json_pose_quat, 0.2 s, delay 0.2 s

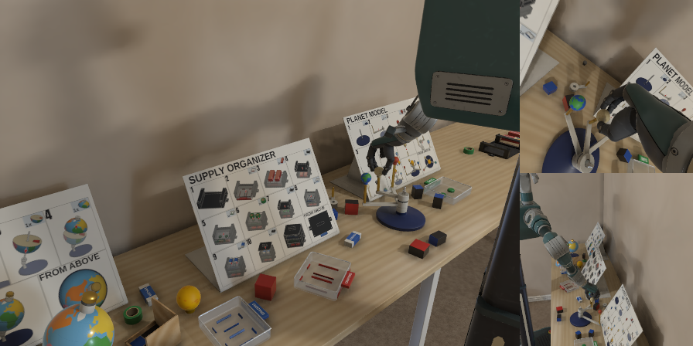R 300 -411 153, 0 0 -100, 93 -36 0, 23, tips 15 28 124, 24 67 125, 6 66 125, -10 43 56, -22 42 51. Base. Camera -50 750 709, 51 -74 -44, -83 -56 -2
{"arm": {"position": [0.300, -0.411, 0.153], "rotation": [0.000, 0.826, 0.564, 0.000], "gripper": 0.023, "thumb": [0.015, 0.028, 0.124], "index": [0.024, 0.067, 0.125], "middle": [0.006, 0.066, 0.125], "ring": [-0.010, 0.043, 0.056], "little": [-0.022, 0.042, 0.051]}, "base": [0.000, 0.000, 0.000]}

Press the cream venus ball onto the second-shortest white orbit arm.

{"arm": {"position": [0.299, -0.412, 0.151], "gripper": 0.044, "thumb": [0.015, 0.015, 0.124], "index": [0.024, 0.077, 0.125], "middle": [0.006, 0.078, 0.125], "ring": [-0.010, 0.042, 0.058], "little": [-0.021, 0.041, 0.051]}}
